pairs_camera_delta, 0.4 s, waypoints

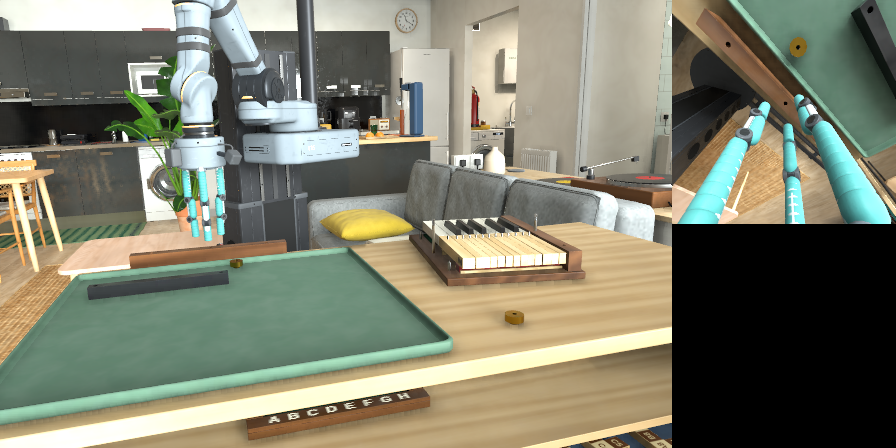R -275 15 1069, 4 98 22, 23 20 -95, 45. Base. Camera 303, -4 -98 -21

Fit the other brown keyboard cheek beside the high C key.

position x=+3 y=+31 z=+6 rotation rx=-0.2 ry=+0.0 rz=+0.0 | base forward=+0 left=+0 turn_left=+0.0
